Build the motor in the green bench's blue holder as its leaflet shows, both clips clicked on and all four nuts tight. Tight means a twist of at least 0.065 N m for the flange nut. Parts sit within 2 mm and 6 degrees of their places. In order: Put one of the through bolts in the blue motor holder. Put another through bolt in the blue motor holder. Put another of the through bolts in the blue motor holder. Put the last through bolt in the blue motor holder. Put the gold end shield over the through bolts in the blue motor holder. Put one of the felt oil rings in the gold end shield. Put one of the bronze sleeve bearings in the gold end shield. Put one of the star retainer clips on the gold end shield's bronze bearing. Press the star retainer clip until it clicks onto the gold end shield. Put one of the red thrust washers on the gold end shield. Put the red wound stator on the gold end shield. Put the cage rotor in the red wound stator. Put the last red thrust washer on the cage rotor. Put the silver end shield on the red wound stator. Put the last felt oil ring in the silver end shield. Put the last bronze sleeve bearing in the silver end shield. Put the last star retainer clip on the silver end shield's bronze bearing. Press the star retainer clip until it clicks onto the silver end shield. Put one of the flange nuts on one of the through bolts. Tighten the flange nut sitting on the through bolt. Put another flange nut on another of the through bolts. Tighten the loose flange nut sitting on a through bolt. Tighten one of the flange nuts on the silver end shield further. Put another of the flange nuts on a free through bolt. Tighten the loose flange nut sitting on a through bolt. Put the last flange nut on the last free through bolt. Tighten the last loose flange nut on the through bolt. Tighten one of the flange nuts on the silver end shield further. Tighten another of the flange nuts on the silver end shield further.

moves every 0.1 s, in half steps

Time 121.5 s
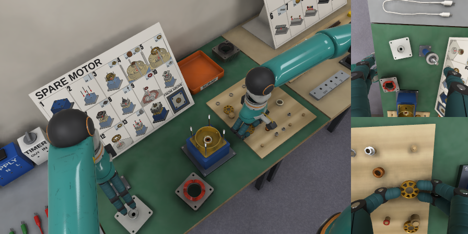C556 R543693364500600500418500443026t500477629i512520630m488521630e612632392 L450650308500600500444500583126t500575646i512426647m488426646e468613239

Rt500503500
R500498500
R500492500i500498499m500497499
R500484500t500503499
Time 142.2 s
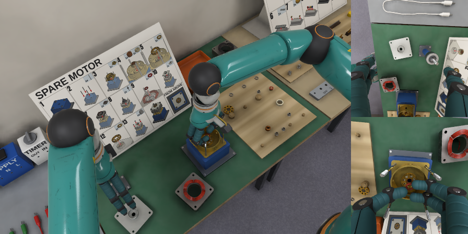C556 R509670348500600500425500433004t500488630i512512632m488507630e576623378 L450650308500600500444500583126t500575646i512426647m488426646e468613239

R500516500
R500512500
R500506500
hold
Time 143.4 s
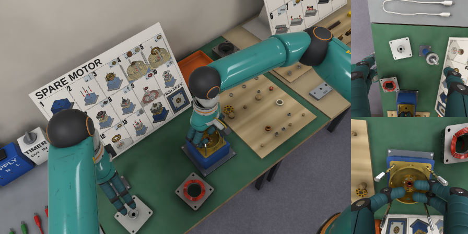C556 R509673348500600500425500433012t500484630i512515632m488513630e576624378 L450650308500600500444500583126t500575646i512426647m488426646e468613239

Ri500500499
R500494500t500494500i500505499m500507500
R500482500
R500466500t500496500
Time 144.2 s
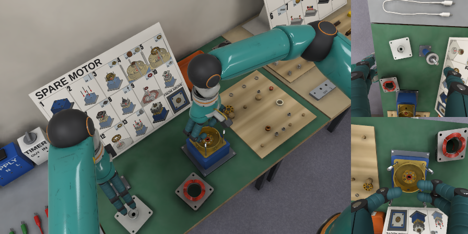C556 R509664348500600500426500433023t500479630i512520631m488520631e576619377 L450651308500600500444500583126t500575646i512426647m488426646e468613239

hold
hold
R500476500 L510504501500498500500t500492500i500508500m500509500
R504454501t500496500i500503500m500504500 L520510502t500488500i500512500m500513500
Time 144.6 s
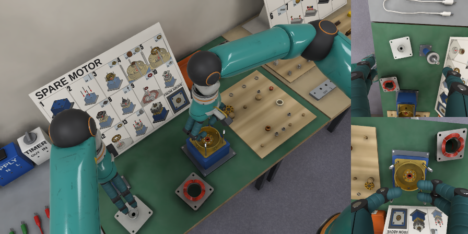C556 R509660348500600500425500433024t500479630i512520631m488520631e576618377 L452651308500600500443500582122t500570646i512431647m488431647e468614239

R522446509t500488501i500512500m500512500 L533516502500496500500i500511499m500512500
R542454519500502500500t500484506i500520511m500520511 L546522503500494500500t500492499i500503499m500504500
R560472529500504500500t500479515i500520515m500520515 L568538507500492500500t500500499i500503500m500503500
R571490534501506499500t500475514i500527513m500527513e571492534 L590552510501488499500t500501500
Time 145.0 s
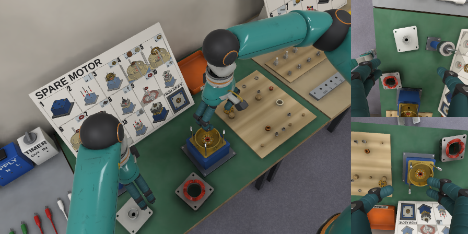C556 R519652353500600500424500435066t500459640i512542643m488542643e583614380 L464658310499600500439499579106t500562646i512439647m488440647e467615237

R577498537501506499500t500474508i500523506m500523506 L598556510500488497500t500499500
R578496535500504500500t500471503i500528502m500528502 L598556510499488499500i500503500m500502500
R577496537499504499500 L598558510500488500500t500489502i500509501m500509501
R577496537499506499500t500488499 L595556510500488500500t500498500i500502500m500502500e503510524
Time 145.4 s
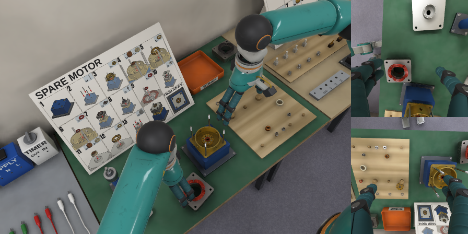C556 R536651361499600500422500438126t500427646i512573647m488573647e600614387 L485670312499600500432499573095t500557647i512445647m488445647e467619240

R577496537 L583548507500488497500t500501500i500498500m500498500
R577498537501504499500 L565536505500492497500t500504499
R576496535501506499500 L537522504
R576496535499506499500 L511508502500498500500
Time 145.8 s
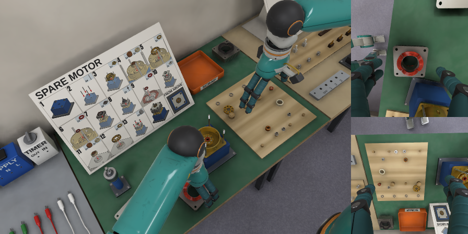C556 R553651369499600501419500441126t500425645i512574647m488574647e618614390 L497677313500600500428500570101t500560646i512441647m488441647e467621245

R570496533499504499500e580492494
R558498528500504500500e565492491
R534498517
R512500505
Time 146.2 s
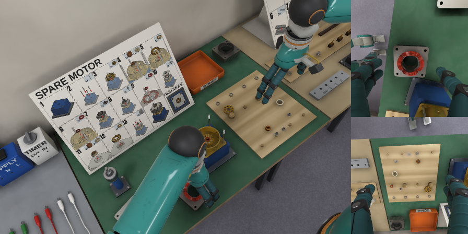C556 R563650374499600501418500443126t500425645i512574647m488574647e633614388 L497677313500600500428500569102t500560646i512441647m488441647e467621245

hold
hold
hold
hold
L499516501
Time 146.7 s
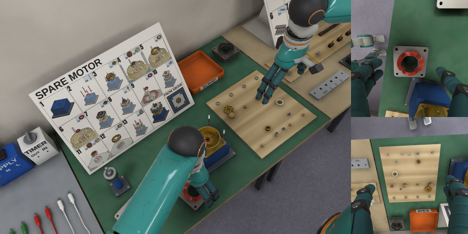C556 R563650374499600501418500443126t500425645i512574647m488574647e633614388 L497677313500600500428500569102t500560646i512441647m488441647e467621245

L500532503
L500540503
L500538503
L500536500
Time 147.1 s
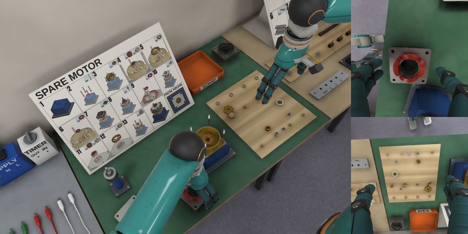C556 R563650374499600501418500443126t500425645i512574647m488574647e633614388 L497684314500600500428500570102t500560646i512441647m488441647e467625246

L501532499
L500518500
L500506500
hold
Lt500494500i500503500m500503500
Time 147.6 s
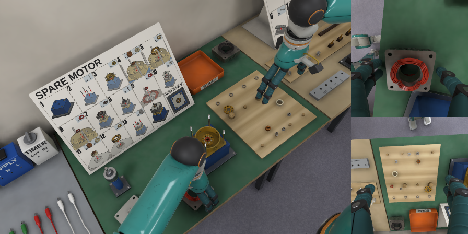C556 R563650374499600501418500443126t500425645i512574647m488574647e633614388 L497689314500600500428500570102t500560646i512441647m488441647e467627246

Lt500493500i500504500m500504500
Lm500504500
Lt500498500i500504500m500504500
Li500504500m500504500
Lt500499500i500504500m500504500
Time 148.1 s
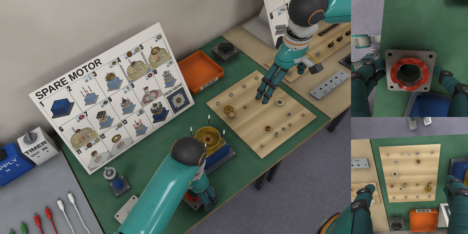C556 R563650374499600501418500443126t500425645i512574647m488574647e633614388 L497689314500600500428500569089t500554646i512447647m488447647e467627246

Lt500498500i500504500m500504500
Lt500497500i500504500m500504500
Lt500497500i500504500m500505500
Lt500497500i500504500m500505500
Lt500497500i500504500m500505500
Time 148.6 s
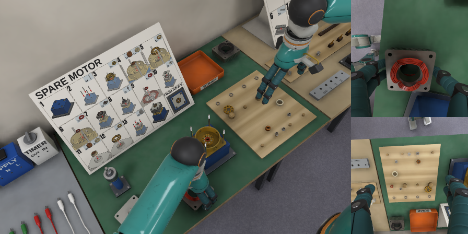C556 R563650374499600501418500443126t500425645i512574647m488574647e633614388 L497689314500600500428500569080t500550646i512452647m488453647e467627246

Lt500497500i500504500m500505500
Lt500497500i500505500m500499500
Lt500500499i500499500m500499500
Lt500488499i500509499m500510499
Lt500474497i500520498m500522498
Lt500464492i500530495m500530495
L500494500t500465493
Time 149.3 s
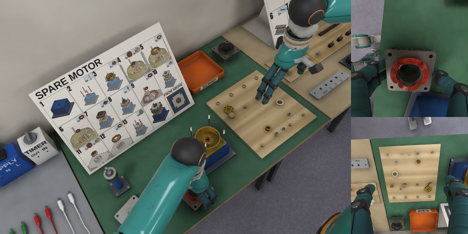C556 R563650374499600501418500443126t500425645i512574647m488574647e633614388 L497689314500600500428500569074t500546645i512455647m488455647e467627246

L500488500t500463491i500531494m500531494
L499480501
L500474500
L500468500
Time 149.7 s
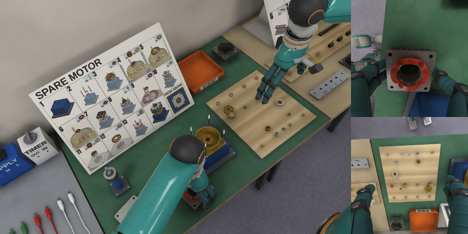C556 R563650374499600501418500443126t500425645i512574647m488574647e633614388 L496686314500600500428500569073t500546645i512455647m488455646e467626246

L501464501
L500474500
L500488500
hold
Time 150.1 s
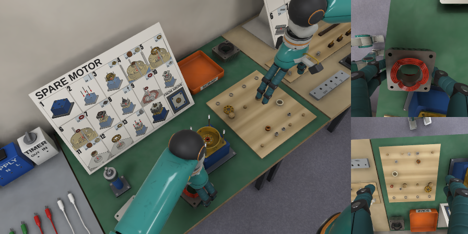C556 R563650374499600501418500443126t500425645i512574647m488574647e633614388 L496681314500600500428500569073t500546645i512455647m488455646e467624245

hold
L505466510500504500500
L508434518500508500500
L511408526500508500500e520450526
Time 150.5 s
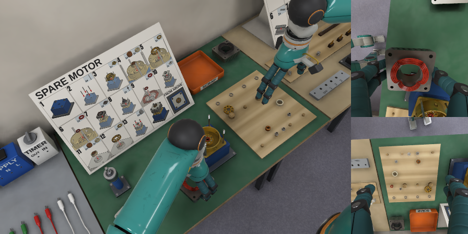C556 R563650374500600501418500443126t500425645i512574647m488574647e633614388 L497672316500600500431500572073t500546645i512455647m488455646e468621247

L513398530500510500500
L516396539500512500500
L521406548500512500500
L529438569500510500500
